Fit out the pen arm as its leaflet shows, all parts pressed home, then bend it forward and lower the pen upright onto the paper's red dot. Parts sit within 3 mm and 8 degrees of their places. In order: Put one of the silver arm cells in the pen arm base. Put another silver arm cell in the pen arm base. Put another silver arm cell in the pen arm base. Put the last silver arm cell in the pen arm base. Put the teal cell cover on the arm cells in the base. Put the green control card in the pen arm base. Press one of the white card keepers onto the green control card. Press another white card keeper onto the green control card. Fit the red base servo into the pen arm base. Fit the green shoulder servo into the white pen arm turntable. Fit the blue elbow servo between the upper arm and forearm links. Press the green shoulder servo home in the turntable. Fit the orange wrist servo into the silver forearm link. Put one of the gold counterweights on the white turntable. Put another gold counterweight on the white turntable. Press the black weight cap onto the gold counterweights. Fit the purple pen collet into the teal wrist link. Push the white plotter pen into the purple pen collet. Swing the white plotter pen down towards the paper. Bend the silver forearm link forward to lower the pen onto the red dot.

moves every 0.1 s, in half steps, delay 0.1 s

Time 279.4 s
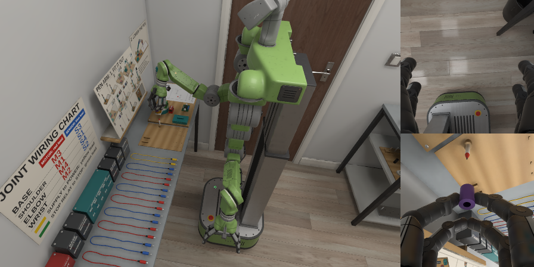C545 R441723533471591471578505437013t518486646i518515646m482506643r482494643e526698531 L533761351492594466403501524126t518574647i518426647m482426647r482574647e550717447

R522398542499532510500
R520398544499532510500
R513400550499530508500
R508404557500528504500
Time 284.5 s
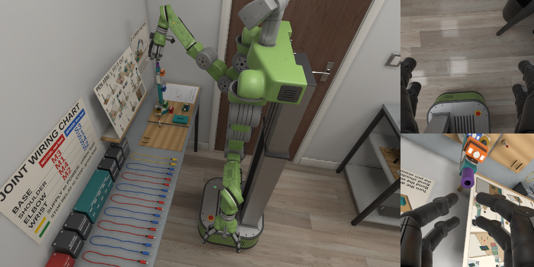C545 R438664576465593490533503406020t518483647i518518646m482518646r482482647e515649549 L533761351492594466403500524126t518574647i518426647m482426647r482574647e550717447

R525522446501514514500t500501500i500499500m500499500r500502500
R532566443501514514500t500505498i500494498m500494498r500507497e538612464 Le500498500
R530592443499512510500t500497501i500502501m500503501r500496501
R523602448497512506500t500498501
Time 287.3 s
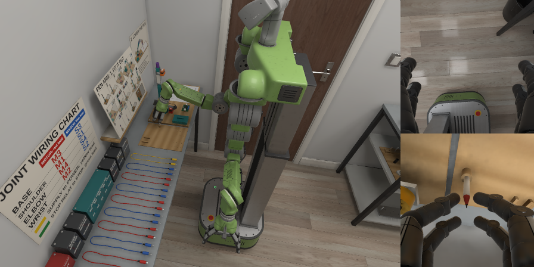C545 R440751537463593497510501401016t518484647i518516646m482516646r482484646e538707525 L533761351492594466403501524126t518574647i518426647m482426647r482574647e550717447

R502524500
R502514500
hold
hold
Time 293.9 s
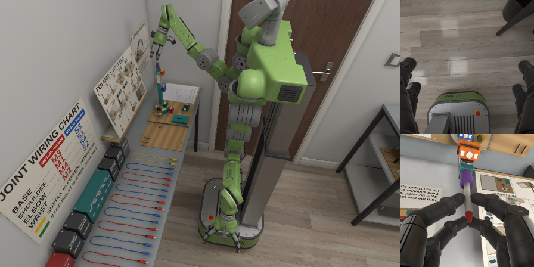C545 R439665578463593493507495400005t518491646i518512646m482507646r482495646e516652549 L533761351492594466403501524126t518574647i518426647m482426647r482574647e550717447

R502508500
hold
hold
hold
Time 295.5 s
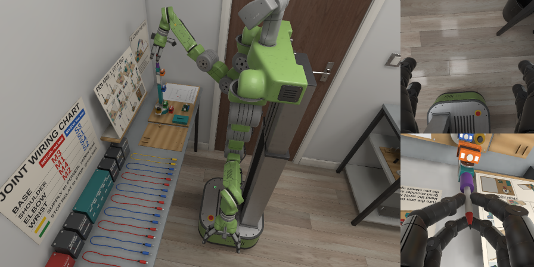C545 R439668578463593493507495400002t518492646i518511646m482506646r482496646e516654549 L533761351492594466403500524126t518574647i518426647m482426647r482574647e550717447

R502498500t500511495i500483492m500484492r500516491
Rt500504499i500494498m500494498r500506498
Rt500499500i500501500m500501500r500499500
Rt500499500i500501500m500501500r500499500
Rt500498500i500501500m500502500r500498500
Rt500498500i500502500m500502500
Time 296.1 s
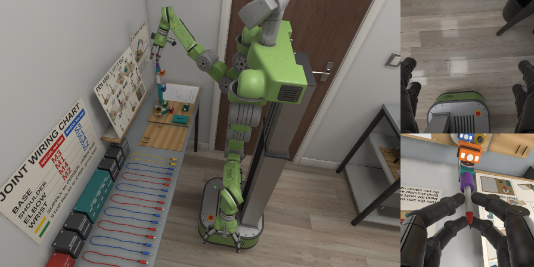C545 R439668578463593493507495400007t518490646i518513647m482508646r482494646e516654549 L533761351492594466403500524126t518574647i518426647m482426647r482574647e550717447

Rt500494500i500505500m500506500r500493500
Rt500493500i500507500m500508500r500489500
Ri500505500
Ri500501500m500505500
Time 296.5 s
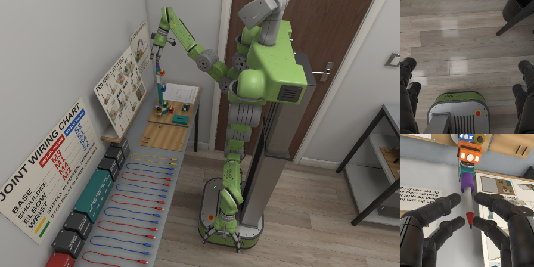C545 R439668578463593493507495400018t518484646i518518647m482514646r482487646e516654549 L533761351492594466403501524126t518574647i518426647m482426647r482574647e550717447

hold
R502498498
R502496498r500499500
R508488497
R516484498502502500500t500497500i500503500m500503500r500496500
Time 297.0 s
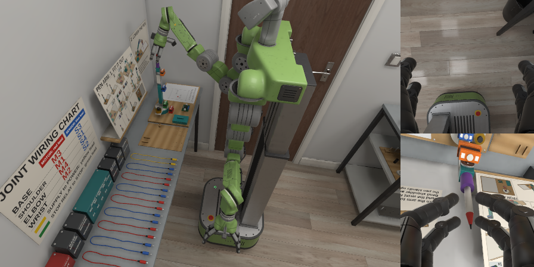C545 R439668578463593493507495400019t518482646i518518647m482518646r482482647e516654549 L533761351492594466403500524126t518574647i518426647m482426647r482574647e550717447

R539510496502508500500t500491500i500509500m500509500r500491500
R561544492502512502500t500486500i500514500m500514500r500486500e546562480 Le500502500
R577566490502514502500t500483500i500517500m500517500r500483500e557590475 Le500502502
R581572490502516502500i500513500m500513500e561590472 Le502500500
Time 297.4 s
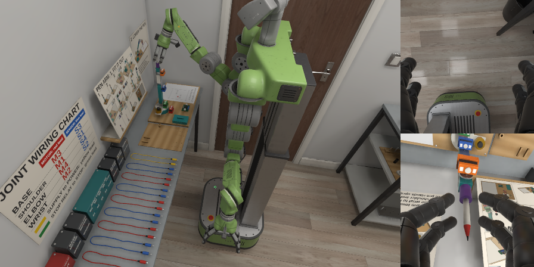C545 R446670577462592496502496400035t518474646i518525647m482525646r482475647e522659547 L533761351492594466403501524126t518574647i518426647m482426647r482574647e550717447

R579574490500516500500e563586470 Le500498498
R578576488500516500500e563582468 Le500498498
R570582485500516498500e564580462 Le500498500
R560590482502516498500
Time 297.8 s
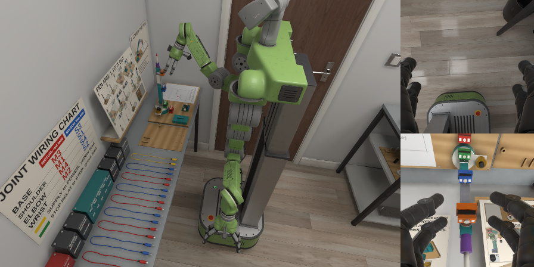C545 R462685575460592501491498400059t518462646i518537647m482537646r482463647e535678540 L533761351492594466403501524126t518574647i518426647m482426647r482574647e550717447

R535596473500516498500
R513600465500516500500
R492600461500516500500
R478598460500514498500
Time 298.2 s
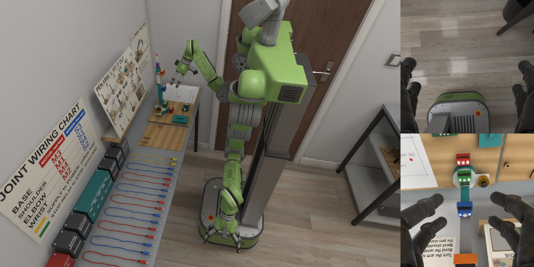C545 R470705570460591507479498402059t518462646i518538647m482538646r482462647e545695532 L533761351492594466403500524126t518574647i518426647m482426647r482574647e550717447

R472596459500514498500
R472596457502514500500
R472594457502514502500
R472592459500514502500
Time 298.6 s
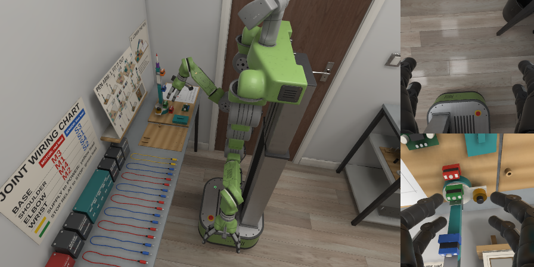C545 R465723563462592511470499405059t518462646i518538647m482538646r482462647e549707527 L533761351492594466403501524126t518574647i518426647m482426647r482574647e550717447

R470590461500512502500
R465584462500510502500
R461570468500506502500
R458556476500504502500
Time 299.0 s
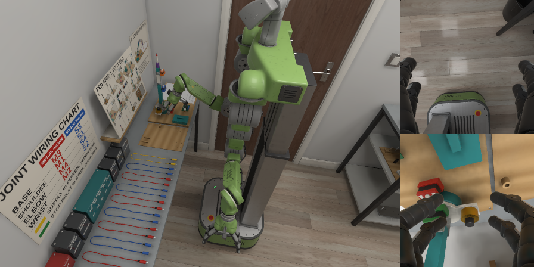C545 R459742554463592515461500408059t518462646i518538647m482538646r482462647e551712524 L533761351492594466403500524126t518574647i518426647m482426647r482574647e550717447

R462542480
R467528487
R475512493
R480502500
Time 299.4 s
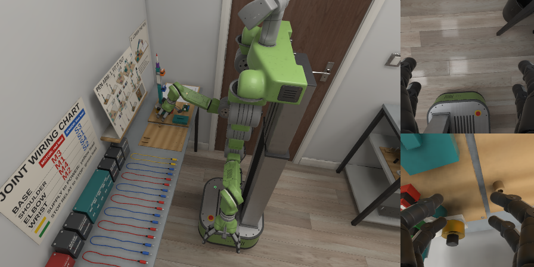C545 R450754549463592517458500409059t518462646i518538647m482538646r482462647e546713524 L533761351492594466403500524126t518574647i518426647m482426647r482574647e550717447

R484500500
R482498498
R480498498
R478498500
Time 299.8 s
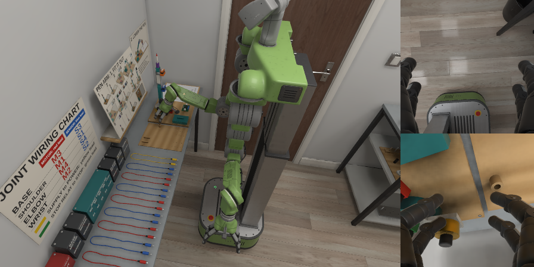C545 R446755549463591516458499409059t518462646i518538647m482538646r482461646e543713525 L533761351492594466403500524126t518574647i518426647m482426647r482574647e550717447

R478498502
R478498504r500502500
R486498503r500503500
hold
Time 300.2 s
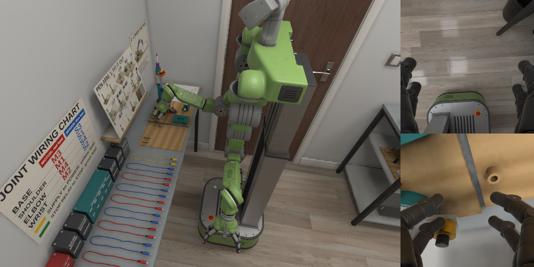C545 R441755549463591517458499409059t518462646i518538647m482538646r482460646e539712525 L533761351492594466403500524126t518574647i518426647m482426647r482574647e550717447

R498498502502498500500
Rr500503500
Rr500503500
hold
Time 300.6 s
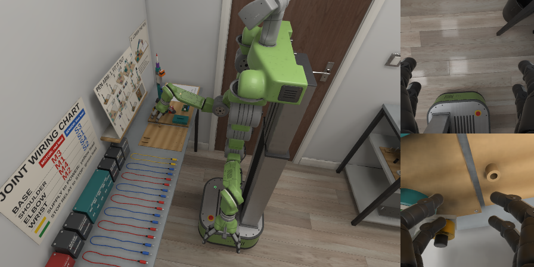C545 R441755549463591517458500409059t518462646i518538647m482538646r482462646e538712525 L533761351492594466403500524126t518574647i518426647m482426647r482574647e550717447

R500496502
hold
R498498502
R496498504r500499500
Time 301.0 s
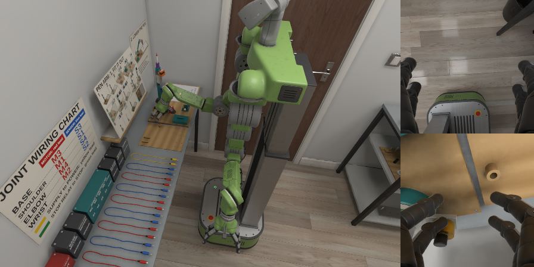C545 R441755549463591517458500409059t518462646i518538647m482538646r482464646e538712525 L533761351492594466403500524126t518574647i518426647m482426647r482574647e550717447

Rr500499501
Rr500498501
R498498502
hold
R504498498r500497500
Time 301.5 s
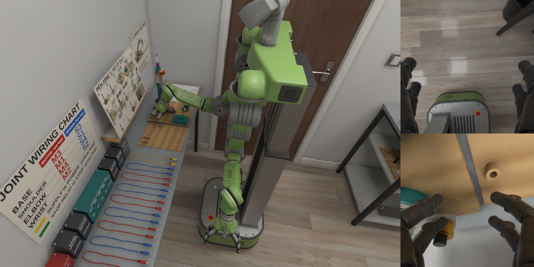C545 R440755549463591517458500409059t518462646i518538647m482538646r482464647e538712525 L533761351492594466403500524126t518574647i518426647m482426647r482574647e550717447

R510496497
R512484499
R516466504t500502500i500497500m500497500r500503500
R527444511502496500500t500505500i500495500m500495500r500505500
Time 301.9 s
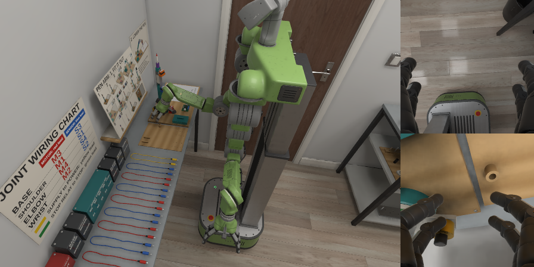C545 R441754549463591517459500409059t518462646i518538647m482538646r482462647e539712525 L533761351492594466403501524126t518574647i518426647m482426647r482574647e550717447

R538426518504490498500
R538412522511478495500t500505500i500495500m500495500r500505500
R532402523517468494500t500504500i500495500m500495500r500505500
R528398525521460494500t500504500i500495500m500495500r500505500
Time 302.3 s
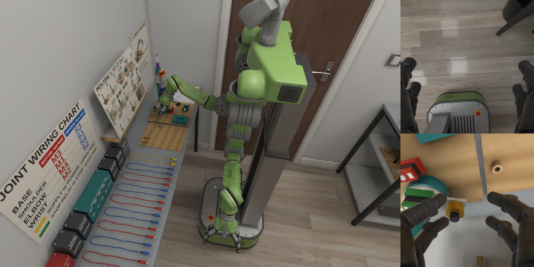C545 R448739552462591517466504406050t518467646i518533647m482533646r482466647e542710525 L533761351492594466403500524126t518574647i518426647m482426647r482574647e550717447

R526398523521458494500t500504500i500495500m500495500r500506500
R526396525523458492500t500504500i500495500m500495500r500506500
R526396525523456492500t500504500i500495500m500495500r500506500
R526396525523456492500t500504500i500495500m500495500r500506500
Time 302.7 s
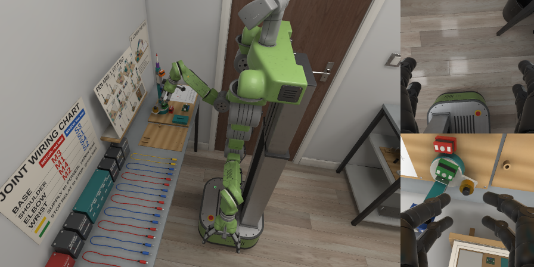C545 R453718556460590520495519402039t518472646i518527647m482527646r482472647e540704527 L533761351492594466403501524126t518574647i518426647m482426647r482574647e550717447

R526396525523456492500t500504500i500495500m500495500r500506500e493438509 Le500502500
R526396525523458494500t500504500i500495500m500495500r500506500
R524396524521458494500t500504500i500495500m500495500r500506500
R511398529521456490500t500504500i500495500m500495500r500506500
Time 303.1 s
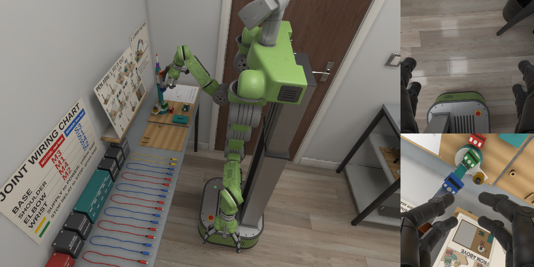C545 R458697561458588521526534410028t518477646i518522647m482522646r482479647e539692529 L533761351492594466403501524126t518574647i518426647m482426647r482574647e550717447

R497400534523454488500t500504500i500495500m500495500r500506500e463422525 Le498500500
R472410537521454486500t500504500i500495500m500495500r500506500e443424533 Le500500498
R452418541520458484500t500504500i500495500m500495500r500506500e430418535 Le500500498
R440432542518462484500t500504500i500495500m500495500r500506499
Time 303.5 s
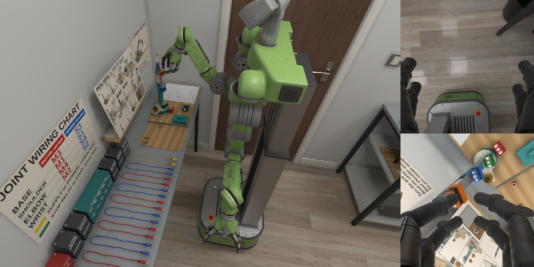C545 R457676568459589521556543429018t518482646i518516647m482516646r482486647e532677534 L533761351492594466403500524126t518574647i518426647m482426647r482574647e550717447

R438444538515468485500t500504500i500495500m500495500r500506499
R453460530513476489500t500504500i500495500m500495500r500506500
R470472521509484493500t500504500i500494500m500495500
R490488517504492496500t500504500i500494500m500495500r500503500
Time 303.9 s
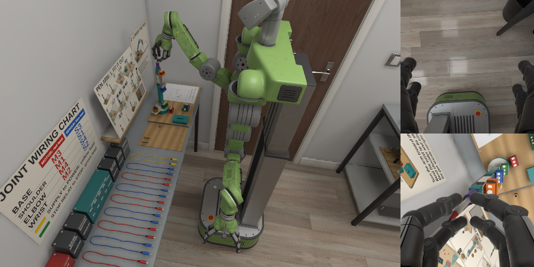C545 R445665576465591521576541449007t518487646i518510647m482510647r482493646e519660540 L533761351492594466403501524126t518574647i518426647m482426647r482574647e550717447

R506496519t500504501i500495500m500495500
R518502526500500500500t500504501
R523502532498500498500t500505500m500498499
R527508537496500496500t500503498i500494497m500494497r500506497
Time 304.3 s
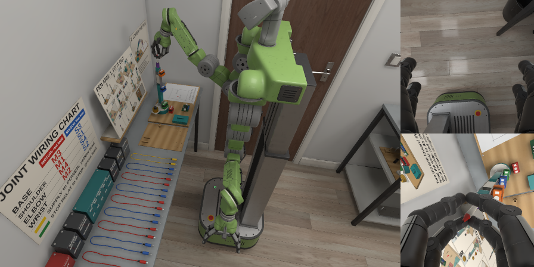C545 R445663580466592521578540452000t518491647i518506647m482507647r482494647e518658543 L533761351492594466403500524126t518574647i518426647m482426647r482574647e550717447

R526512539497500494500t500511494i500483491m500483491r500517491
R524516539497500494500t500514493i500477488m500478489r500522489
R523518536497500494500t500509496i500485493m500485493r500515493
R521522532499500494500t500506498i500490496m500489496r500510496
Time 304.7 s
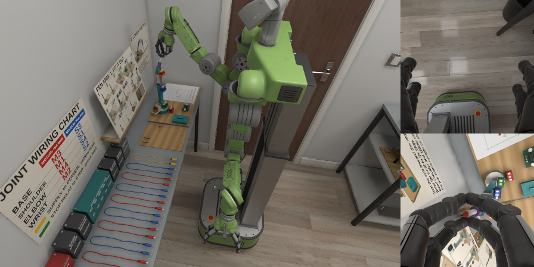C545 R450666587469593518580536451000t518493646i518504646m482506647r482495646e520657546 L533761351492594466403500524126t518574647i518426647m482426647r482574647e550717447

R519526530499500494500
R516530526497500494500t501507497i500489495m500488495r500512495
R514530521t501508496i500487494m500486494r500514494
R514526519498500496500
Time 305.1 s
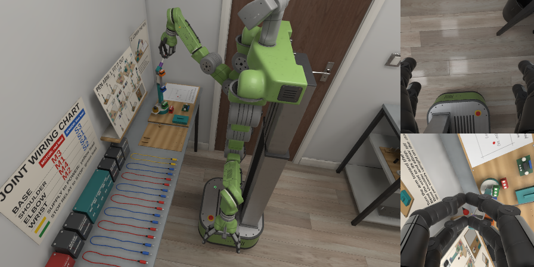C545 R454671594474595516581530451000t518493647i518504647m482506647r482495647e521658549 L533761351492594466403500524126t518574647i518426647m482426647r482574647e550717447

R514524519498500496500t500506497i500490495m500489495r500511495
R514522521498500496500
R516520524
R516520524498500498500t500507497i500489495m500488495r500513494
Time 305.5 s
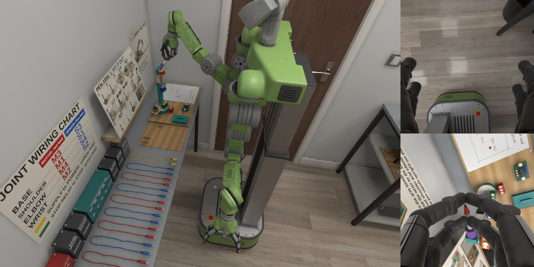C545 R457677599477596514582527450000t518492647i518504647m482506647r482494647e522660551 L533761351492594466403500524126t518574647i518426647m482426647r482574647e550717447

R516522524t500508496i500487494m500487494r500514493
R518524526498502496500t500509496i500486493m500486493r500516493
R518528526t500510496i500485493m500484493r500517492
R518530526498500496500t500511495i500484492m500483492r500518491
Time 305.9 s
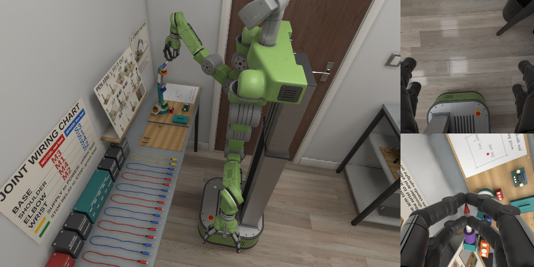C545 R460681604478597513582525449000t518493647i518504647m482506647r482494647e523662554 L533761351492594466403500524126t518574647i518426647m482426647r482574647e550717447

R518534526t500512495i500482491m500482491r500519490
R516534526498500498500t500513494i500481490m500481490r500521489
R516536524498500496500t500513493i500480489m500480489r500522488
R514538521
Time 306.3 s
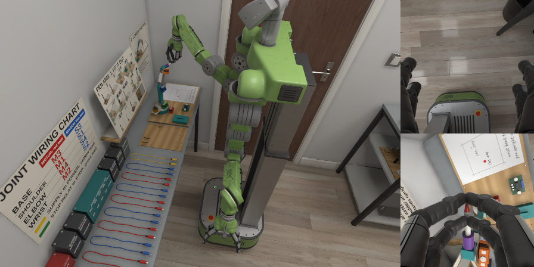C545 R463687610480597512583523449000t518493647i518504647m482505647r482494647e524665557 L533761351492594466403500524126t518574647i518426647m482426647r482574647e550717447

R514540519498500496500t500508496i500487493m500486493r500515493
R512542517t500506497i500490495m500490495r500511495
R511540513498500498500t500506498i500490496
R509542511498500498500
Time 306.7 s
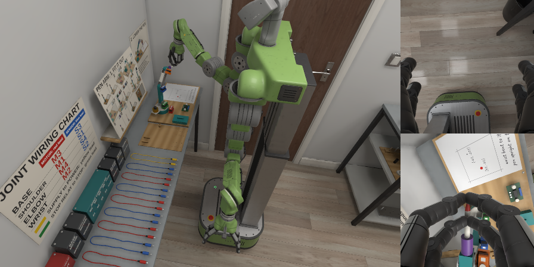C545 R466696614483598510583520449000t518493646i518504647m482505647r482494647e525669559 L533761351492594466403500524126t518574647i518426647m482426647r482574647e550717447

R509540511500500496500t500507497i500489495m500489495r500513494
R505526507t500508496i500488494m500487494r500514494
Rt500509496i500486493m500486494r500516493
Rt500510496i500485493m500485493r500517492
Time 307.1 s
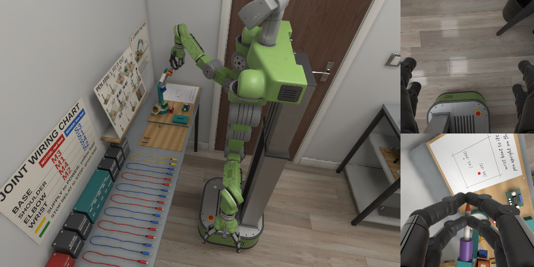C545 R467703617485598510584518448000t518492647i518504647m482505647r482494647e525673559 L533761352492594466403500524126t518574647i518426647m482426647r482574647e550717447

R502498496t500511495i500484492m500483492r500518491
R502502498t500512494i500483491m500482491r500519490
R504516500498500500500t500513494i500481490m500481490r500521489
R504532504498500498500t500513493i500480489m500480489r500522488
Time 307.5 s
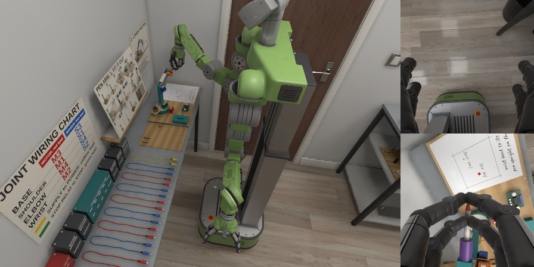C545 R467704617485598510584518448000t518493647i518504647m482505647r482494648e525673559 L533761352492594466403500524126t518574647i518426647m482426647r482574647e550717447

R504544504498500496500t500514493i500479488m500478488r500523487
R504546502t500515492i500478487m500477487r500524486
R504542500498498498500t500516492i500477486m500476486r500526486e504514500
R504534500498500498500i500476485m500475485r500527484e502510500
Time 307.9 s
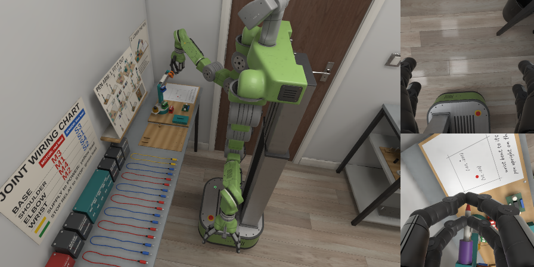C545 R468713618487599508584515448000t518493646i518503647m482505647r482494647e525676560 L533761352492594466403501524126t518574647i518426647m482426647r482574647e550717447

R502520500t500517491i500475485m500474485r500528484e500506500
Rt500518490i500474483m500473483r500529482
Rt500519490i500473483m500472483r500530482
Rt500520489i500471481m500470481r500531480
Ri500470481r500532480
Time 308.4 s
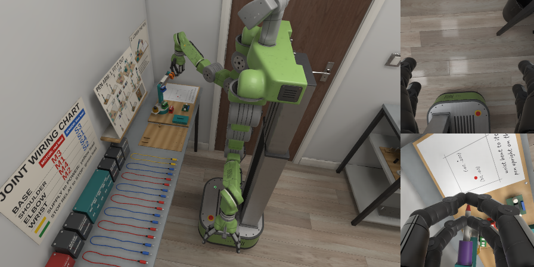C545 R468717618488599507584514448000t518493646i518503647m482505647r482494647e526678560 L533761351492594466403500524126t518574647i518426647m482426647r482574647e550717447

R502502498t500521488i500469480m500468480r500533479
R502504498t500522487i500468478m500467478r500534477
Rt500523486m500466477r500535476
R502502500i500467476m500465476r500536475
Rt500524486i500466476r500537475
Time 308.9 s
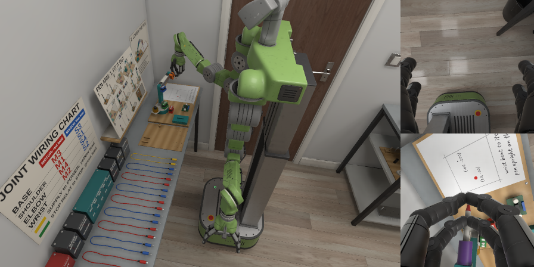C545 R468717618488599507584514448000t518494646i518503647m482505647r482494647e526678559 L533761351492594466403500524126t518574647i518426647m482426647r482574647e550717447

Rt500523486r500536475
Rt500516491i500476484m500475484r500526483
Rt500501497i500497495m500495494r500506494
Rt500491500i500512500m500510499r500491499
Rt500490501i500514501m500512500r500489500
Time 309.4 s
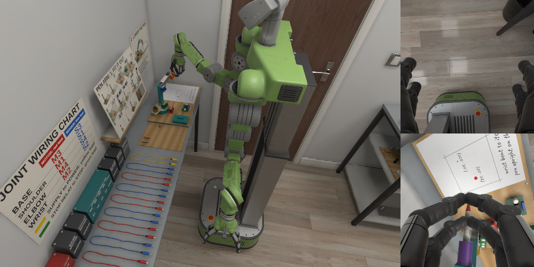C545 R468717618488599507584514448000t518493646i518503646m482505646r482494647e526678560 L533761351492594466403500524126t518574647i518426647m482426647r482574647e550717447

Ri500512502
hold
hold
R502496498r500499500
R504492500
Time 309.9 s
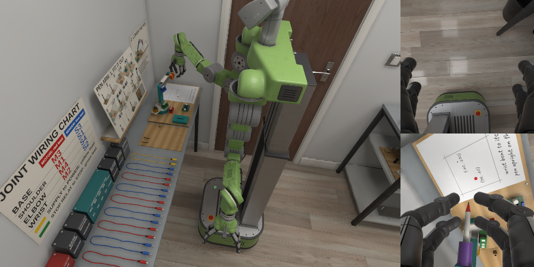C545 R468718618488599507584514448017t518483647i518517647m482517646r482484647e526678560 L533761352492594466403500524126t518574647i518426647m482426647r482574647e550717447

R508488505
R506476505
R504464496
R505450474507498507500
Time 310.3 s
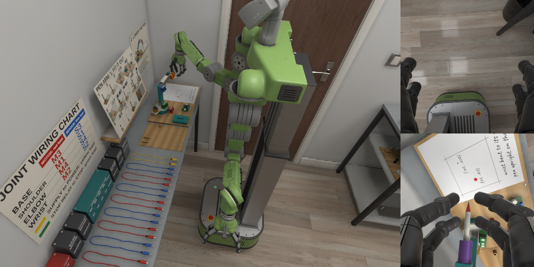C545 R469715619488599507584514448018t518483647i518517647m482517646r482483647e526677560 L533761352492594466403501524126t518574647i518426647m482426647r482574647e550717447

R505442452515498515500t500498500i500502500m500502500r500498500
R507436432520500522500t500492500i500508500m500508500r500492500
R504438418522500524500t500488500i500512500m500512500r500488500
R493446411523500516500m500510500
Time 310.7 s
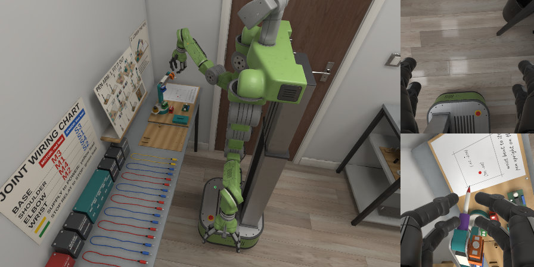C545 R469704611478596516583527450022t518480647i518519647m482519646r482481647e531679552 L533761352492594466403501524126t518574647i518426647m482426647r482574647e550717447

R474458413520502504500
R447482424512504481500
R426504438506506460500
R416522454501508450500
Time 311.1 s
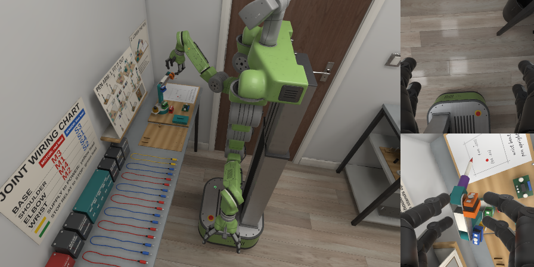C545 R463695594476592530581536454042t518471647i518529647m482529647r482471647e531680541 L533761351492594466403500524126t518574647i518426647m482426647r482574647e550717447

R421534466499508448500
R448546481498506458500e415436506 Le500502500
R477554492499504474500
R500554502499502488500
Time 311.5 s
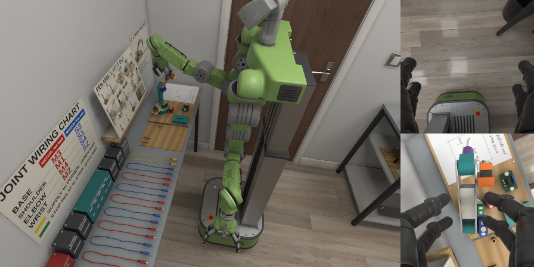C545 R448702587512595530586505449042t518471647i518529647m482529646r482471647e510665541 L533761351492594466403501524126t518574647i518426647m482426647r482574647e550717447

R511542507t500502500i500498500m500499500r500502500
R511524507t500508500i500492500m500493500r500508500
Rt500512500i500488500m500488500r500512500
Rt500505498i500492498m500493498r500508498
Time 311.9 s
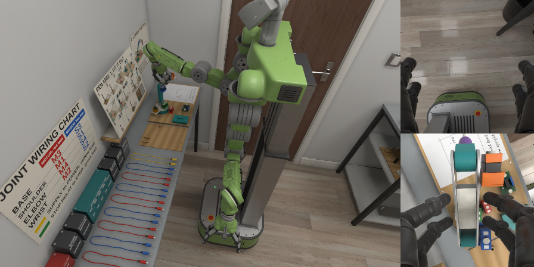C545 R449711588518594529586500448041t518472647i518528647m482529647r482472647e508667542 L533761351492594466403500524126t518574647i518426647m482426647r482574647e550717447

R500500498t500513495i500481493m500481494r500519493
Rt500520491i500471486m500471487r500529486
Rt500524490i500466483m500467484r500533484
hold
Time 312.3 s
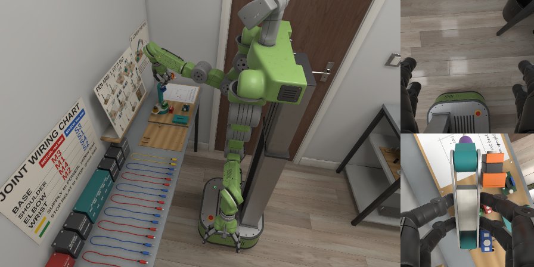C545 R449712588517594529586500448024t518480646i518520646m482520646r482480646e509668542 L533761351492594466403501524126t518574647i518426647m482426647r482574647e550717447

Rr500532484
R505500507494500503500
R512504517485500509500
R519510528481500512500
R523514534477500514500
